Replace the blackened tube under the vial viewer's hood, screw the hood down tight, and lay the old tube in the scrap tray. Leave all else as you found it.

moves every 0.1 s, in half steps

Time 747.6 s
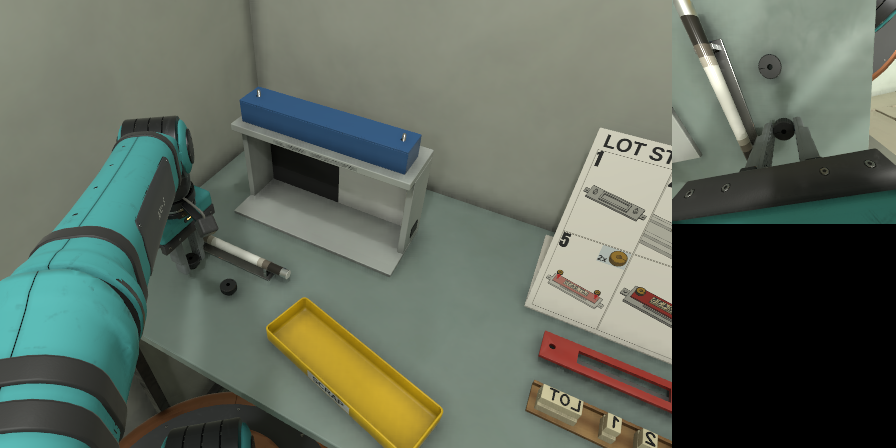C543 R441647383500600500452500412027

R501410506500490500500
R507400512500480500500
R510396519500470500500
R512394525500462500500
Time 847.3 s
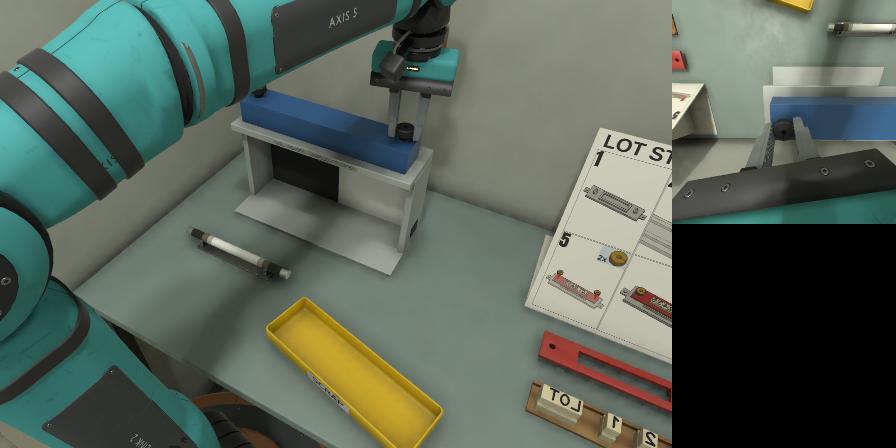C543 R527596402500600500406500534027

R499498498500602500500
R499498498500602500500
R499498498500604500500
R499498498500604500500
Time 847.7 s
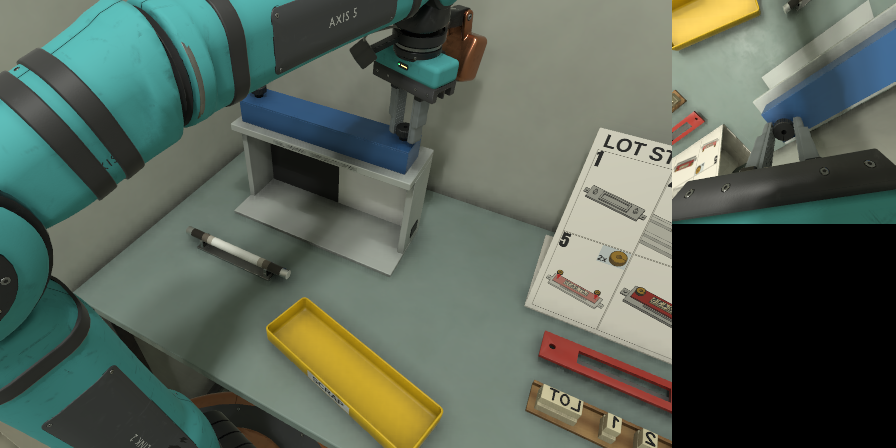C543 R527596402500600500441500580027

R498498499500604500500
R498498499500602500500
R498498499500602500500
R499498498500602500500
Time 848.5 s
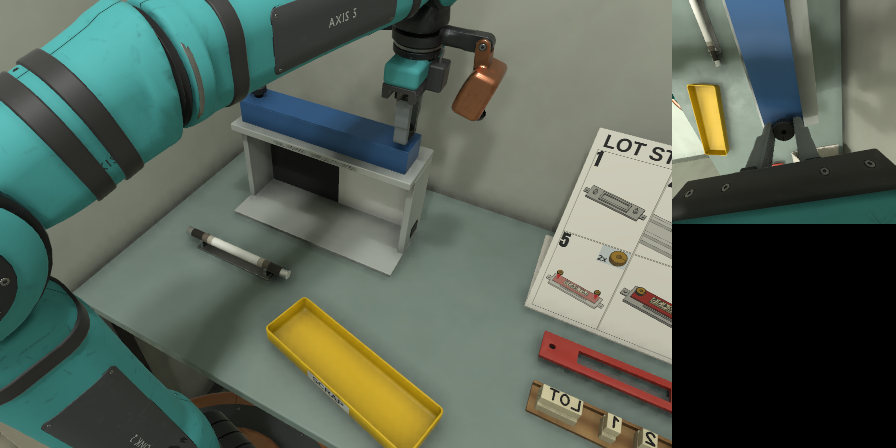C543 R527596402500600500553500585027

R497498499500602500500
R499498498500602500500
R499498499499604501500
R498498499499604502500
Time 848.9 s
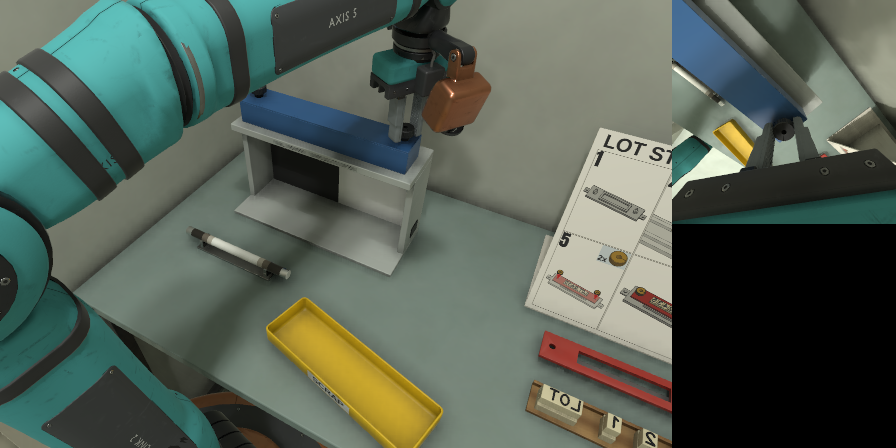C543 R527596402500600500591500541027

R498498499500604500500
R498498499500598500500
R498498498500570500500
hold
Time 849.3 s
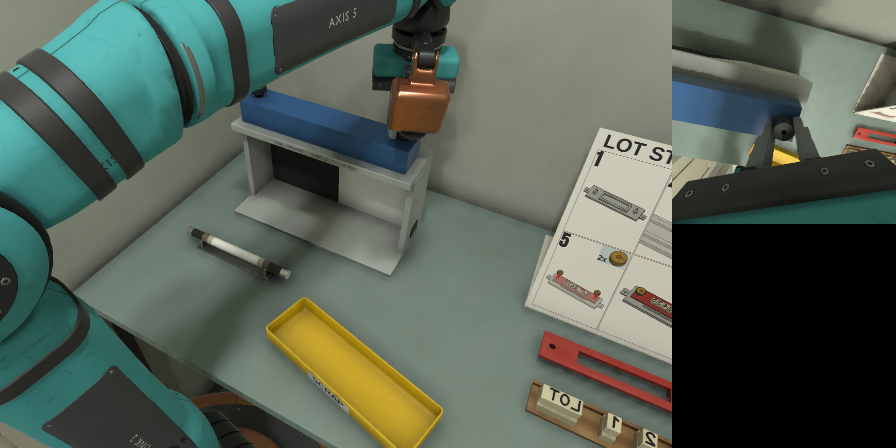C543 R527596402500600500600500492027

hold
hold
hold
hold
R498498498500500500515
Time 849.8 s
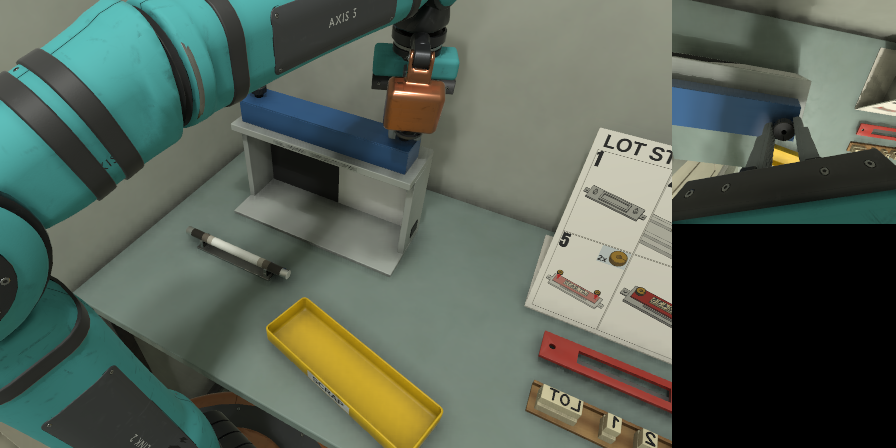C543 R527596402500600500599500489027

hold
hold
hold
hold
R500498498500480500500
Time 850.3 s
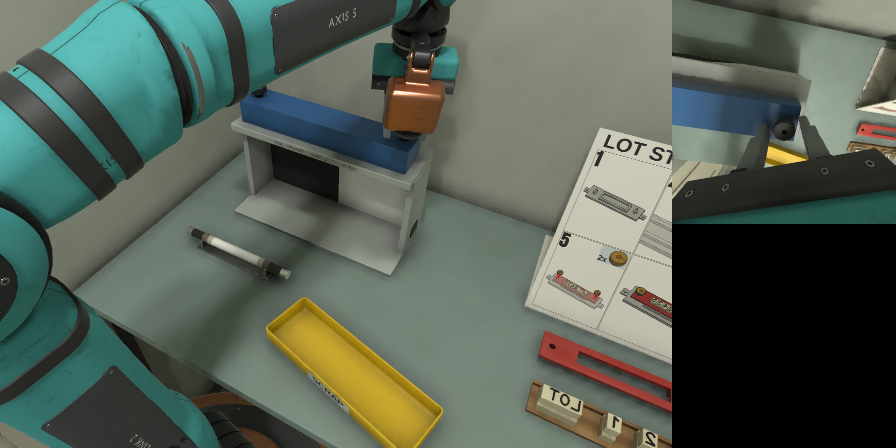C543 R527596402500600500599500490042

R500498498500442500500
R500498498500408500500
R498498500502388500500
R498498500502382500500
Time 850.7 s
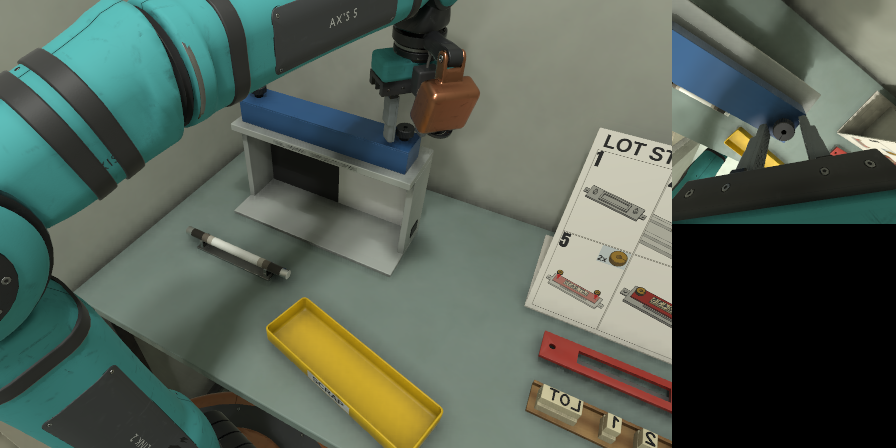C543 R527596402500600500592500539042

R498498499500382500500
R498498499500382500500
R498498499501380498500
R497498497501380499500
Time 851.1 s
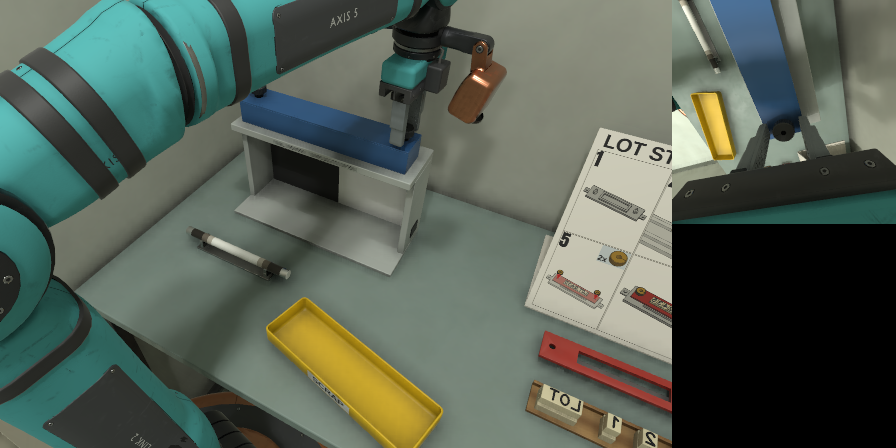C543 R527596403500600500547500588042

R498498497502380499500
R499498498500380500500
R500498498500380500500
R500498498500380500500
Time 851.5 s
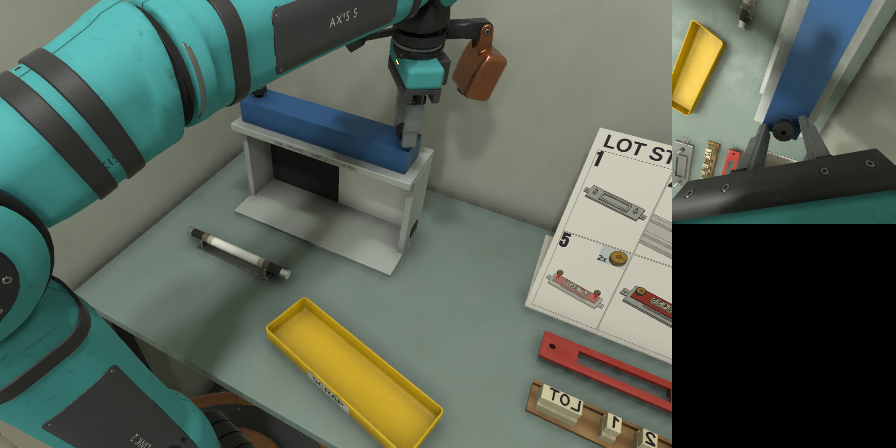C543 R527596402500600500480500598042

R498498498502380500500
R499498498502380501500
R498498499502380501500
R498496499500382500500
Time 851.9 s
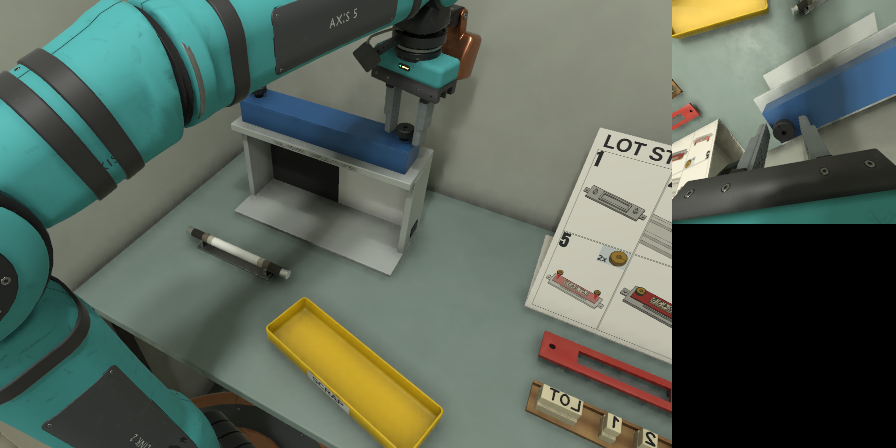C543 R527596402499600500422500562042

R499496499500382500500
R499498498500396500500
R499498498501430502500
hold
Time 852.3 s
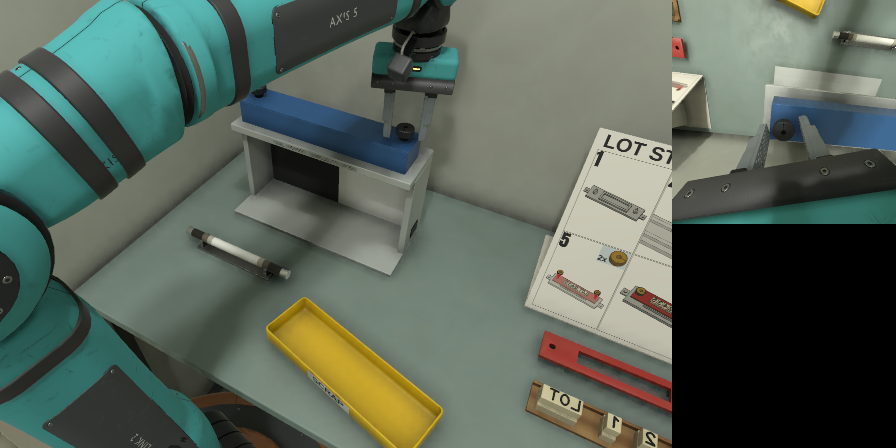C543 R527596402499600500401499513042

R500498498500488500500
hold
hold
hold
R498498498500500500496
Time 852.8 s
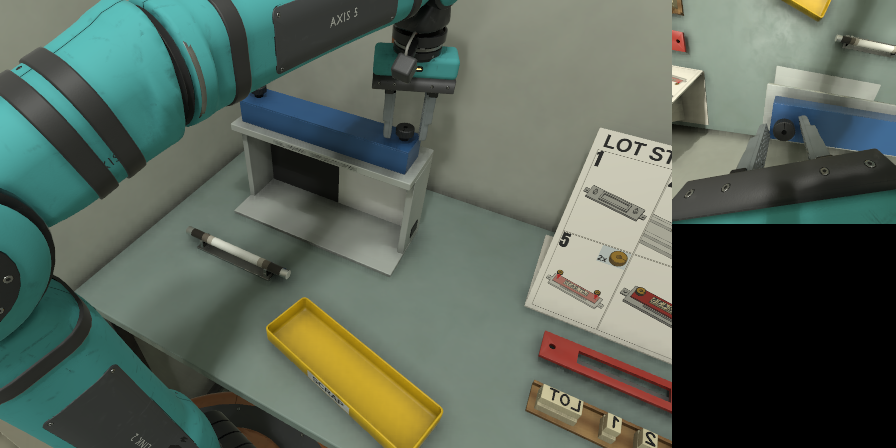C543 R527596402500600499401500511042

hold
R498498498500500500496
hold
R500498498502500500496
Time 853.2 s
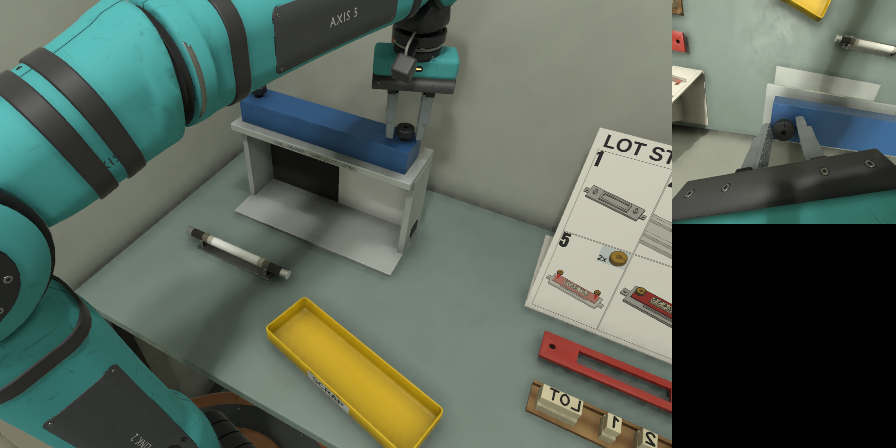C543 R527596402499600499401500510034

hold
R500498498500500500496
hold
R498498498500500500496
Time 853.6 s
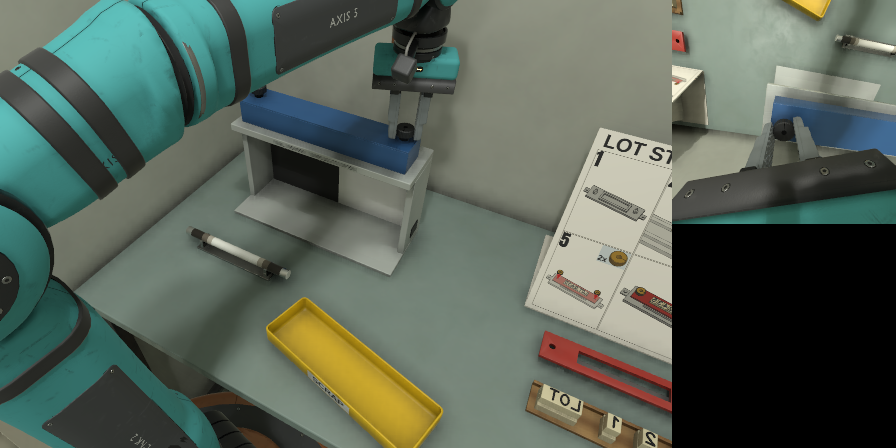C543 R527596402499600500401499510027

hold
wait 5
R500498498500514500500
R500498498500544500500
R498498498500574500500
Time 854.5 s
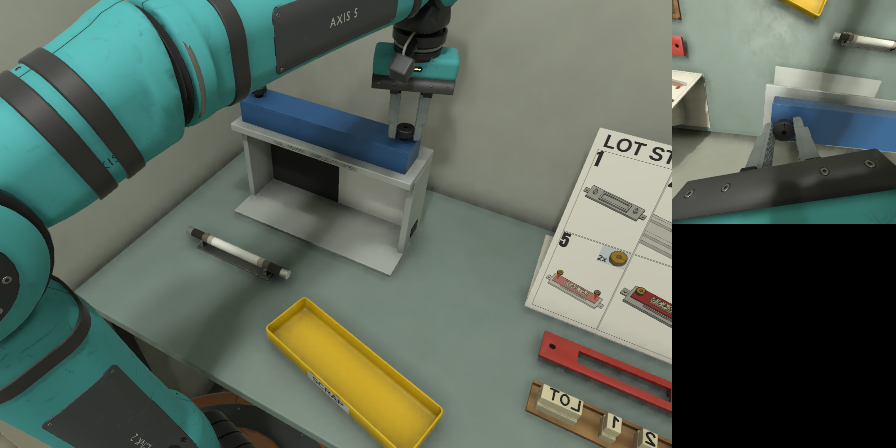C543 R527596402499600500402499518027

R500498498500594500500
R497498499500600500500
R497498499500602500500
R499498498500604500500
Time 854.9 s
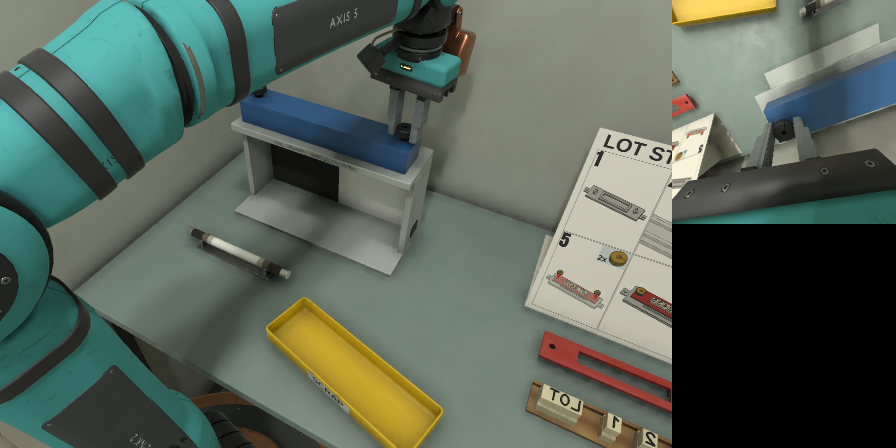C543 R527596402499600500426499567027

R499498499500604500500
R498498499500604500500
R498498499500604500500
R498498499500604500500
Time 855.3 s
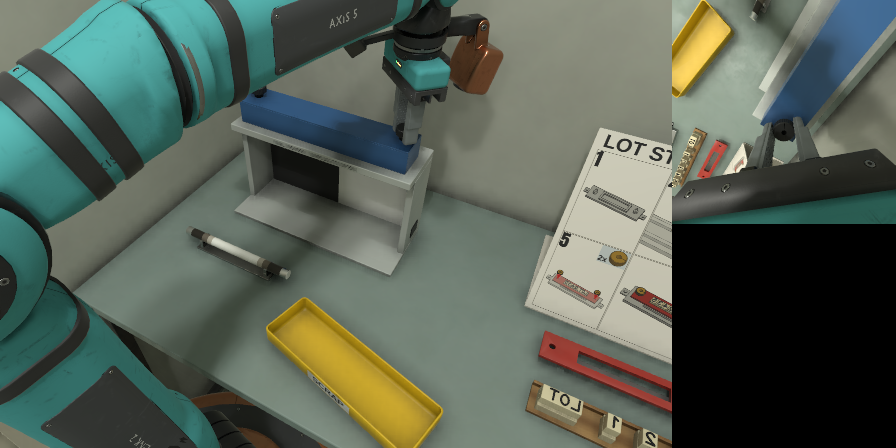C543 R527596402500600501477499597027

R499498498498604500500
R498498498498604500500
R498498498498604500500
R498498498498604500500
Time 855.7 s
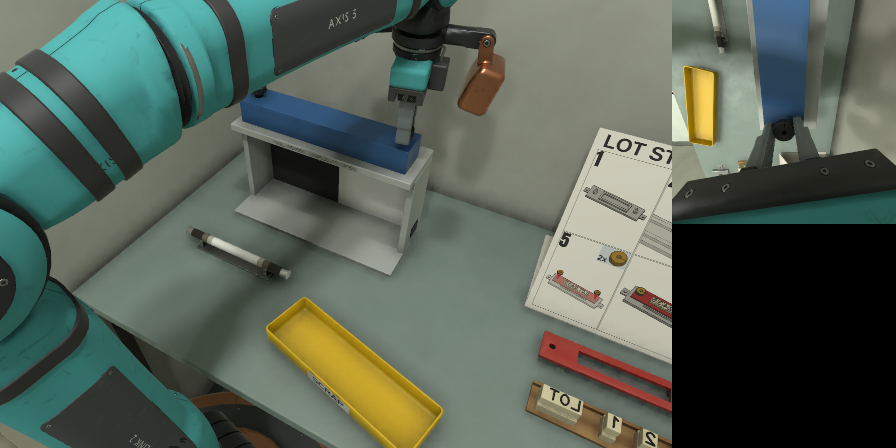C543 R527596402500600501536499593027

R497498499498602501500
R499498498498602501500
R499498498498604501500
R499498499499604501500
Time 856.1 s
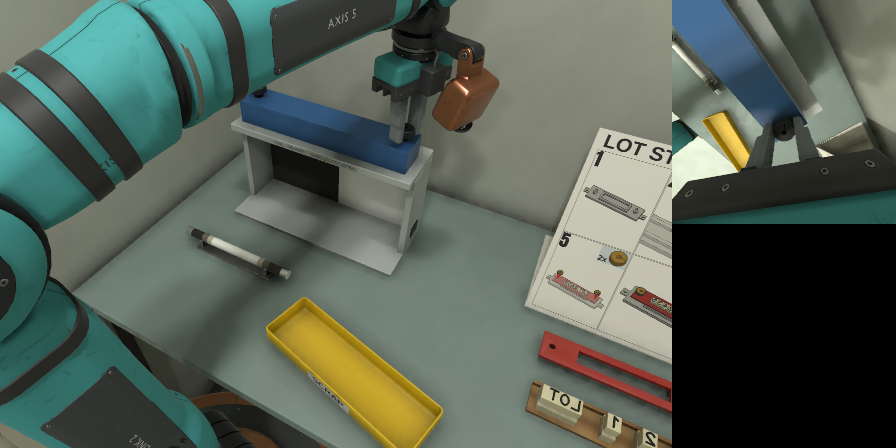C543 R527596402500600500582500557027

R498498499499604502500
R498498499500604500500
R499498497500592500500
R498498498500560500500
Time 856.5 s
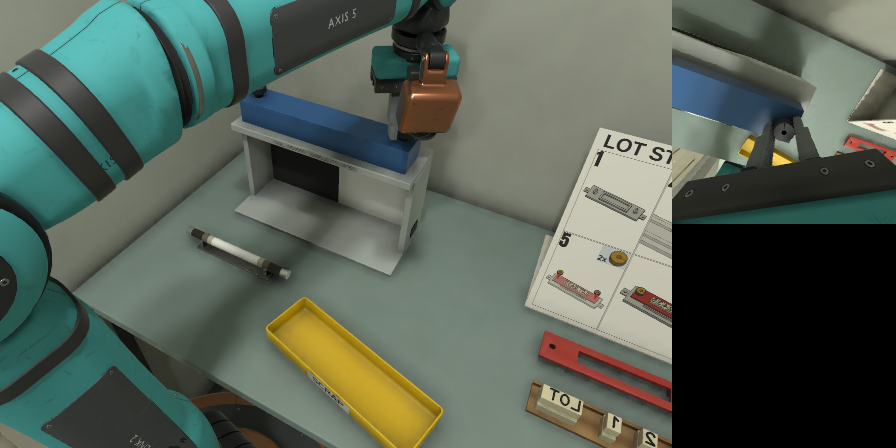C543 R527596402500600500600500502027

R498498498500530500500
hold
hold
hold
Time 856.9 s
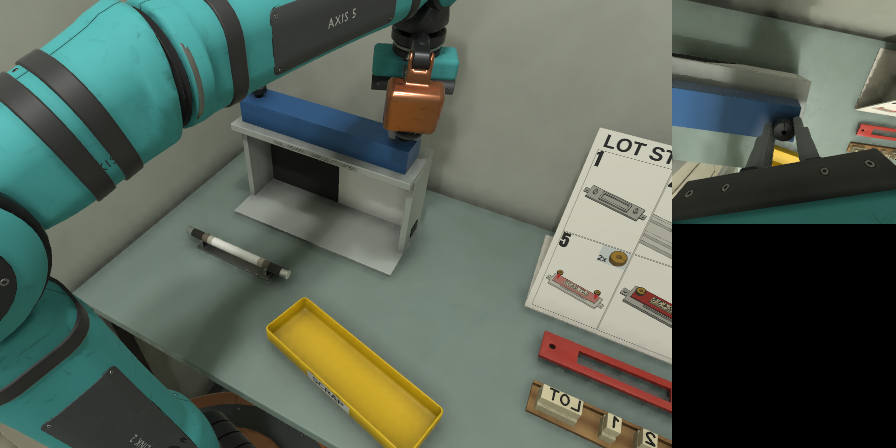C543 R527596402500600500599500489027

R498498498500500500515
hold
hold
hold
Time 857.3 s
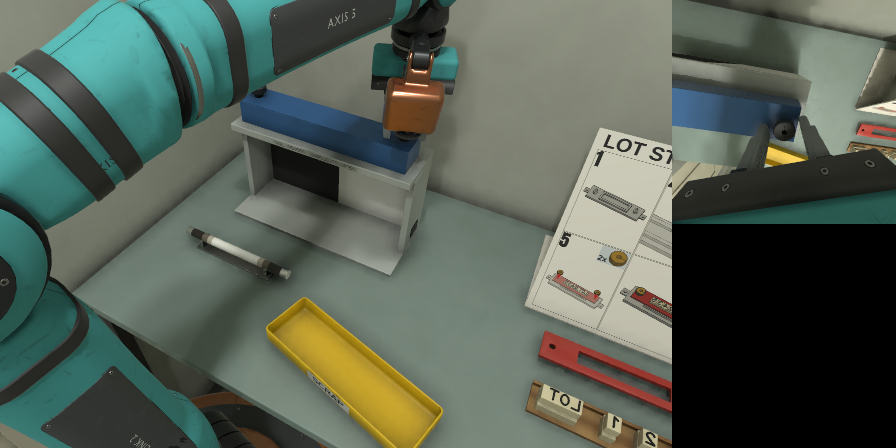C543 R527596402500600500599500489042

hold
R500498498500486500500
R500498498500450500500
R500498498500414500500
R498498498500392500500
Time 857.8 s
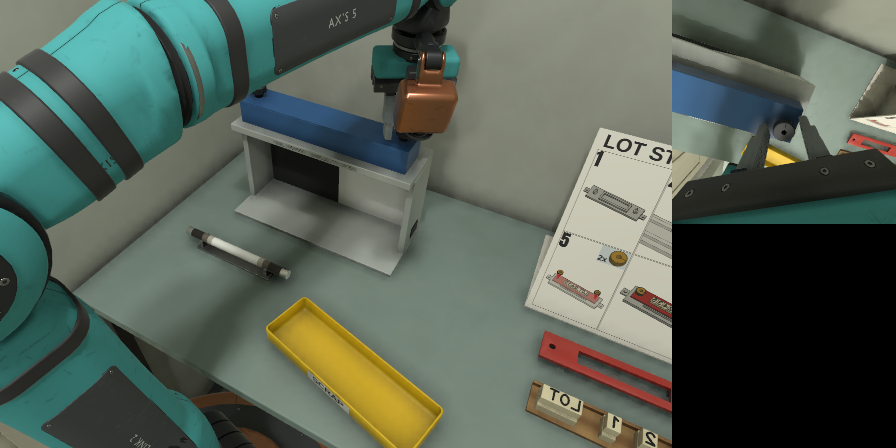C543 R527596402500600500599500511042

R498498500502384500500
R498498499502382501500
R498498499502380501500
R500498497501380498500
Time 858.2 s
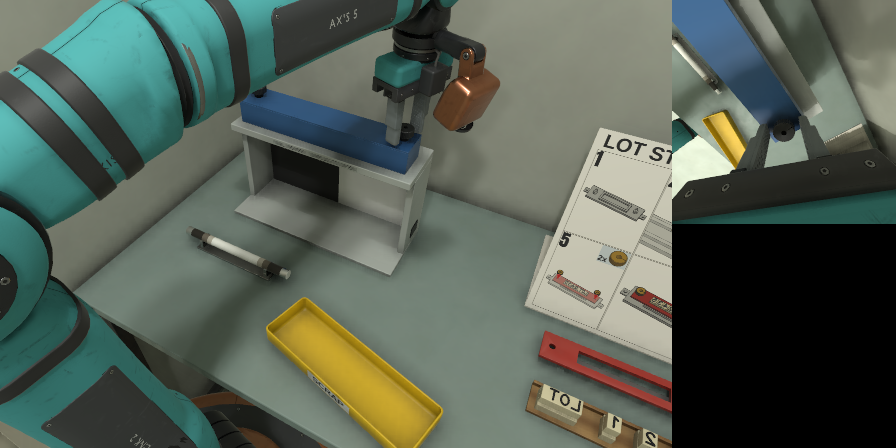C543 R527596403499600501571500571042

R500498497501380499500
R498498497502380499500
R499498498500380500500
R498498499500380500500
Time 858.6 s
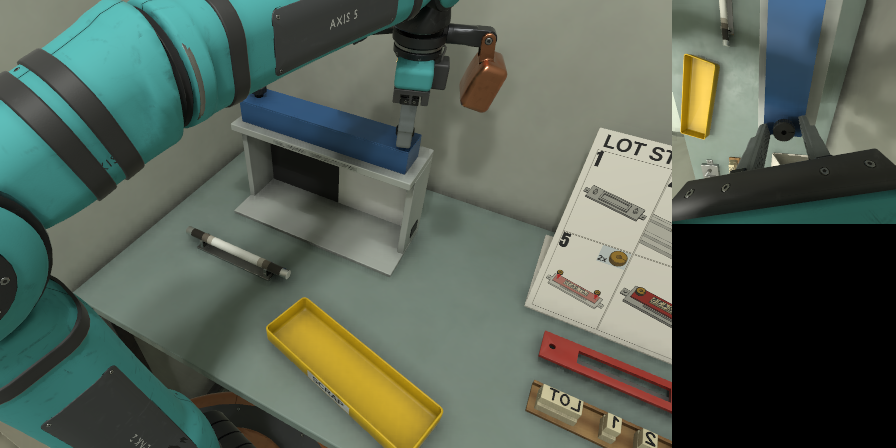C543 R527596402499600500509500600042

R498498498500380500500
R498498498502380500500
R499498498502380501500
R499498497502380501500
